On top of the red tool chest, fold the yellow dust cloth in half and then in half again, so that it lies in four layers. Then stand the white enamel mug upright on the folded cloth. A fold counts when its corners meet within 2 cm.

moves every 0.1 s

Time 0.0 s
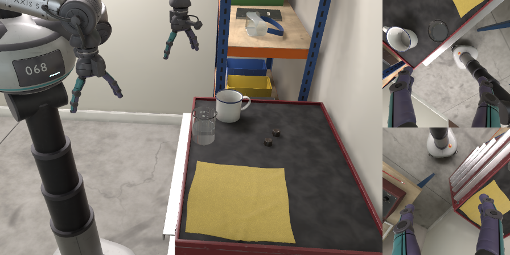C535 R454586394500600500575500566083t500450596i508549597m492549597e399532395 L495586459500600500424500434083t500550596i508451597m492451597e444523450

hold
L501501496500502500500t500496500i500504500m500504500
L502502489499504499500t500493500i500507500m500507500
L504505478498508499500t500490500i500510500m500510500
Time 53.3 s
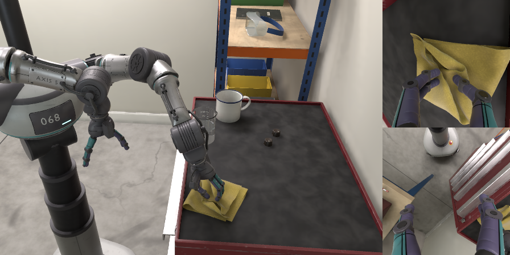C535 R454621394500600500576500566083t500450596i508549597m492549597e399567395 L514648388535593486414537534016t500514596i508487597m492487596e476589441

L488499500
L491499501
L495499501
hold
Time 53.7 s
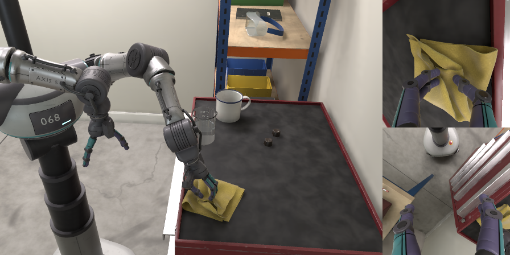C535 R454621394500600500576500566083t500450596i508549597m492549597e399567395 L511648389535593487414537534016t500514596i508487597m492487596e475586441

hold
hold
L499496500
L499491500t500501500i500499500m500499500
L500487500499498500500
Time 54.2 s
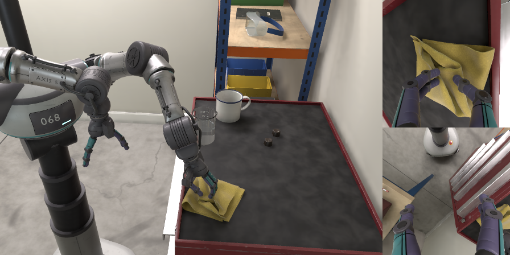C535 R454621394500600500575500566083t500450596i508549597m492549597e399567395 L511645389535593487414537534017t500515596i508486597m492486596e474585441

L500485500498495500500
L500489500498490501500
L500494499497486503500
L501498499497484503500
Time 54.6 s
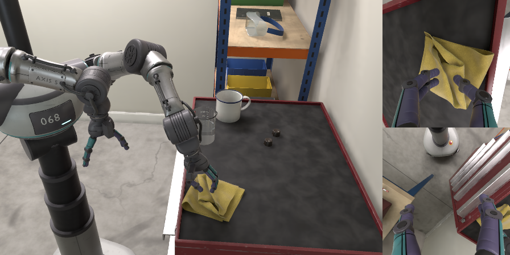C535 R454621394500600500576500566083t500450596i508549597m492549597e399567395 L511641388534593489408536518018t500515596i508486597m492486596e473583441

L501499500496483503500
L501499500496482503500
L501499500496482502500
L500499499496483502500
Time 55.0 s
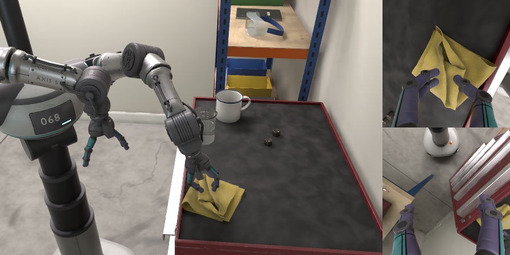C535 R454621394500600500576500566083t500450596i508549597m492549597e399567395 L512641388533594492406532491018t500515596i508486597m492486596e472585439

L500499499496483503500
L501499500496483503500
L501498500496483503500
L500498499496482503500
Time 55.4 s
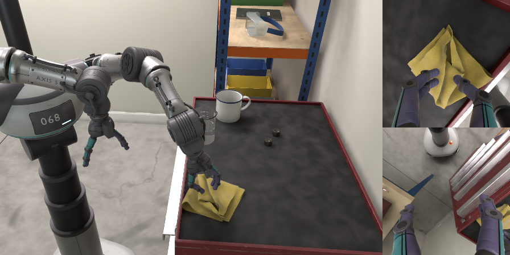C535 R454621394500600500575500566083t500450596i508549597m492549597e399567395 L512641388530595495410527465018t500515596i508486597m492486596e472586437

L500499499496482503500
L501499500497483503500
L501499500496483503500
L501499500496483502500
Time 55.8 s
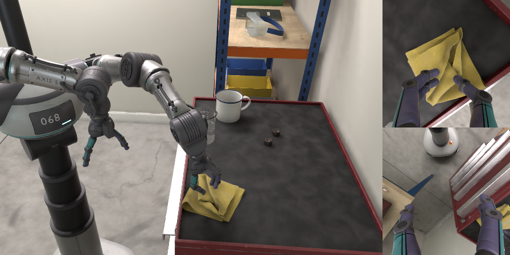C535 R454621394500600500575500566083t500450596i508549597m492549597e399567395 L512640388527596497422520441018t500515596i508486597m492486596e471589436

L501499499496483502500
L500499499496482503500
L500499500496482503500
L501498500496483503500
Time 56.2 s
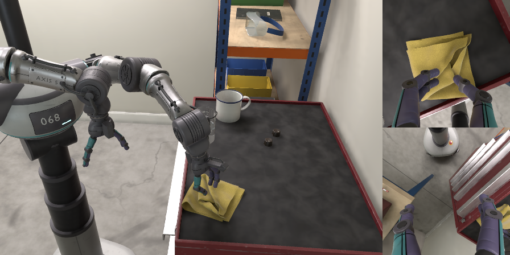C535 R454621394500600500575500566083t500450596i508549597m492549597e399567395 L512640388524597498439513422018t500515596i508486597m492486596e471591434

L501498500496483503500
L501499500497483503500
L501499500497484502500
L500499500497487502500
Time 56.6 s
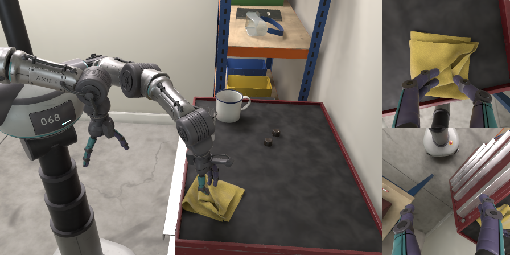C535 R454621394500600500575500566083t500450596i508549597m492549597e399567395 L513640387521598498460507409018t500515596i508486597m492486596e471594433

L500499500498491502500
hold
hold
hold
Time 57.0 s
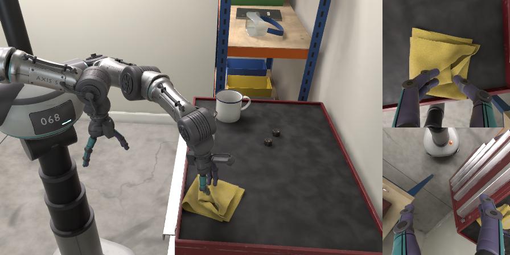C535 R454621394500600500575500566083t500450596i508549597m492549597e399567395 L513640387519598498465505407018t500515596i508486597m492486596e471596433

L500500499500503499500
L501501498501508498500
L502502497502512497500
L503502497502515496500
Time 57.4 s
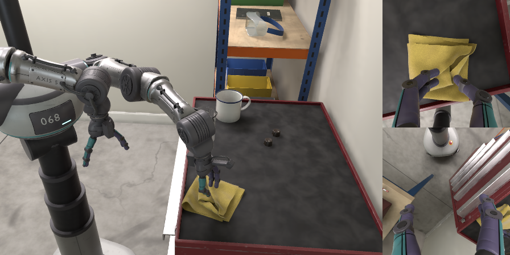C535 R454621394500600500575500566083t500450596i508549597m492549597e399567395 L514640386522597498453509412018t500515596i508486597m492486596e471596432

L504502496502517496500
L504502496502518496500
L504502496502517495500
L504502497502517495500
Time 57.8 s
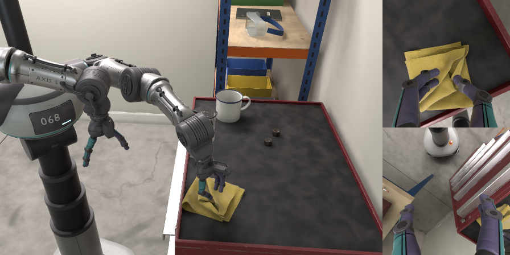C535 R454621394500600500576500566083t500450596i508549597m492549597e399567395 L516641385528596494433515427018t500515596i508486597m492486596e471597432

L503502497502517496500
L503502497502517496500
L504502496502517496500
L504502496502517496500
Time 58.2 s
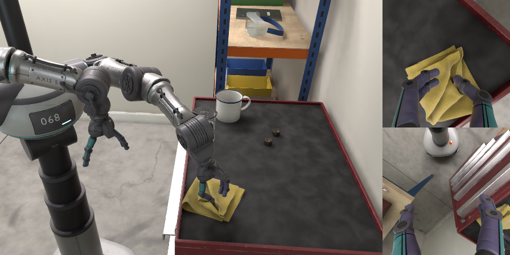C535 R454621394500600500576500566083t500450596i508549597m492549597e399567395 L517642383531594489418521448018t500515596i508486597m492486596e472596433

L504505498502514497500
L504509499502510497500
L504512500501505498500
L504512501
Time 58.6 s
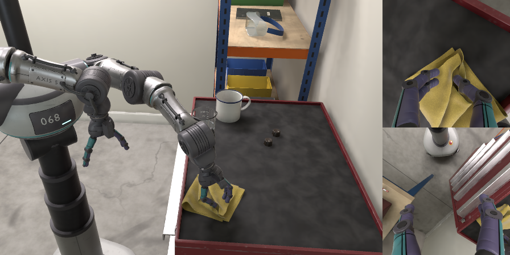C535 R454621394500600500575500566083t500450596i508549597m492549597e399567395 L519647383533594487412525459018t500515596i508486597m492486596e472599433

L504508502499500500500
L503504502
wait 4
Lt500499500i500502500m500501500
Lt500495500i500505500m500504500
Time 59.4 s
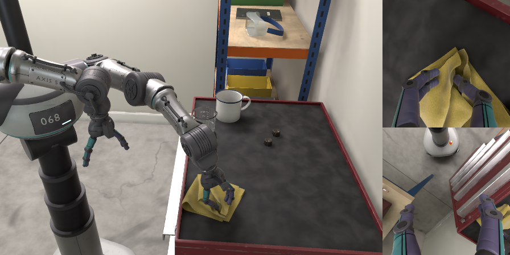C535 R454621394500600500575500566083t500450596i508549597m492549597e399567395 L520648383533593487412525459018t500515596i508486597m492486596e473600433

hold
Lt500495500i500505500m500504500
Lt500495500i500505500m500504500
Lt500495500i500505500m500504500
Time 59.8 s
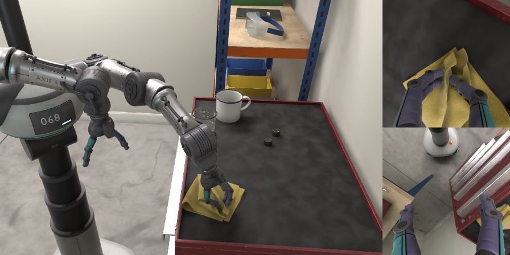C535 R454621394500600500576500566083t500450596i508549597m492549597e399567395 L520648383533593487412525459007t500509596i508492597m492490596e473600433

Lt500495500i500505500m500504500
Lt500495500i500505500m500504500
Lt500495500i500505500m500505500
Lt500494500i500506500m500505500
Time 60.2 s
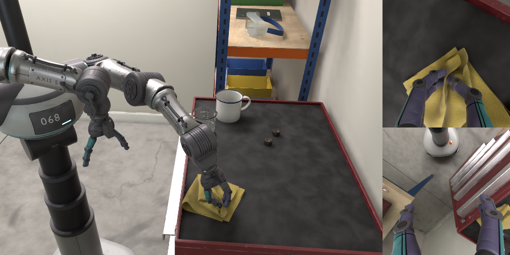C535 R454621394500600500575500566083t500450596i508549597m492549597e399567395 L520648383533593487412525459000t500505597i508495598m492494597e473600433

Lt500493499i500508499m500506500
Lt500497498m500507499
Lm500508499
Lt500490496i500509496m500506497
Lt500485494i500511495m500507496
hold
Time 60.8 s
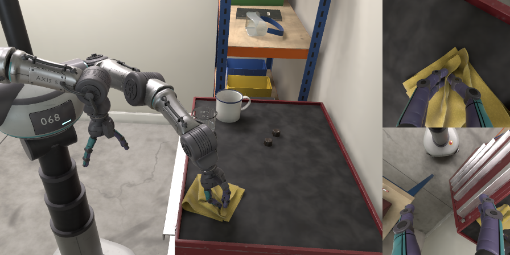C535 R454621394500600500576500566083t500450596i508549597m492549597e399567395 L520648383533593487412525459000t500506598i508497599m492496598e473600433

hold
hold
L501496501500499500500
L502491503500498500500
L504486505499495500500
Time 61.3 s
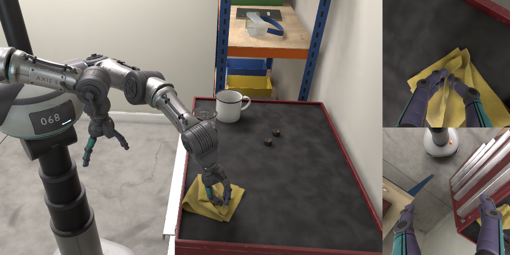C535 R454621394500600500575500566083t500450596i508549597m492549597e399567395 L521646384533593487413525457000t500506598i508497599m492496598e473599433

L506484508499492499500
L510485511499489499500
L513488512499486499500
L514493513498484498500
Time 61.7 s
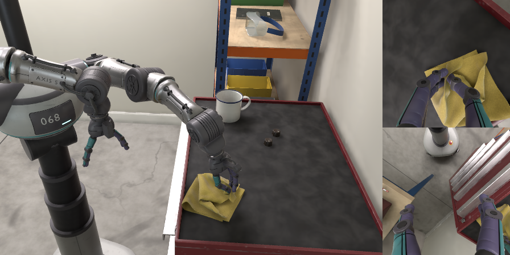C535 R454621394500600500576500566083t500450596i508549597m492549597e399567395 L526640388537593492423525441000t500505598i508497599m492496598e474598434

L513499513497484497500
L513504513497484497500
L512508512497484498500
L509508509498487498500
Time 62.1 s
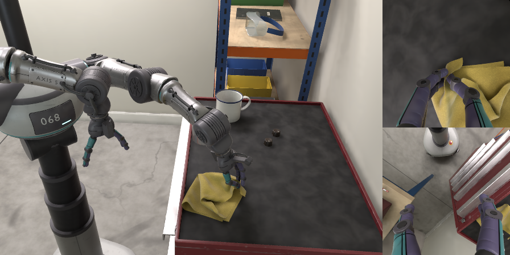C535 R454621394500600500575500566083t500450596i508549597m492549597e399567395 L531642394541591497440525424000t500505598i508497599m492496598e475599436

L506506506498491498500
L503504504499495499500
hold
hold
hold
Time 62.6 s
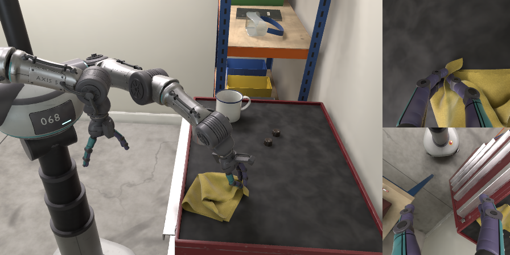C535 R454621394500600500576500566083t500450596i508549597m492549597e399567395 L533644395543590499446525420000t500505598i508497599m492496598e476600436

L498503499
L497507499500500501500
L497509498501500501500
L497508498501500501500
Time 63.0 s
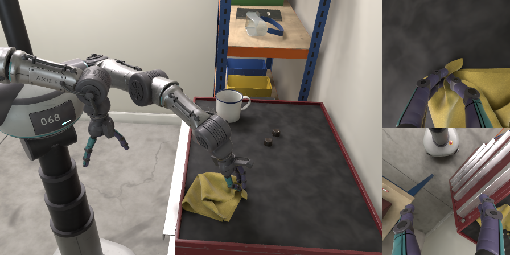C535 R454621394500600500576500566083t500450596i508549597m492549597e399567395 L532646395542591499445524420000t500505598i508497599m492496598e476601435

L498505499
L499501500
hold
hold
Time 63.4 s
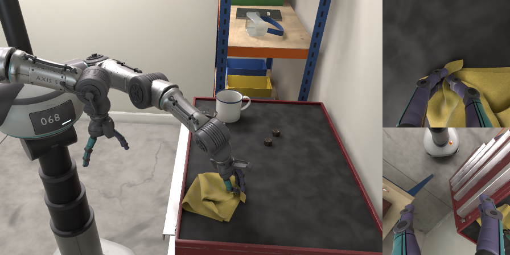C535 R454621394500600500575500566083t500450596i508549597m492549597e399567395 L531648394541591499445524420000t500505598i508497599m492496598e476602435

Li500510495
Lt500493495i500505496m500503497
Lt500502498i500496498m500495499
Lt500509498i500490498m500490499
Lt500510499i500489499m500490500
Lm500493500
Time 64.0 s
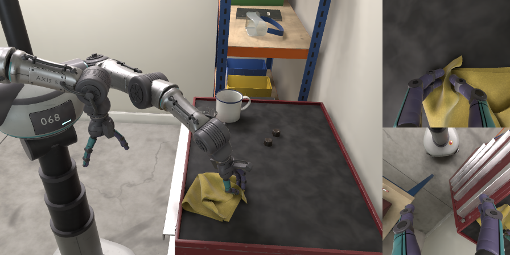C535 R454621394500600500576500566083t500450596i508549597m492549597e399567395 L531648394541591499445524420011t500512596i508490597m492489597e476602435

hold
Lt500501500m500499500
hold
hold
L500495500
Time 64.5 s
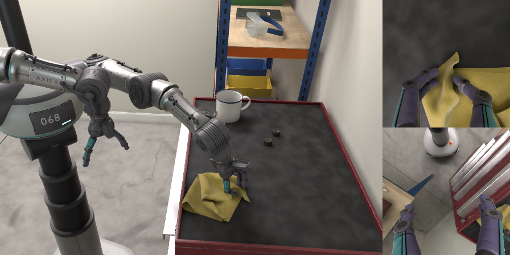C535 R454621394500600500575500566083t500450596i508549597m492549597e399567395 L531648394541591499445524420018t500515596i508485597m492486597e476602435

L499490500
L497486499498499502500
L495485498496498504500
L492489495493496506500
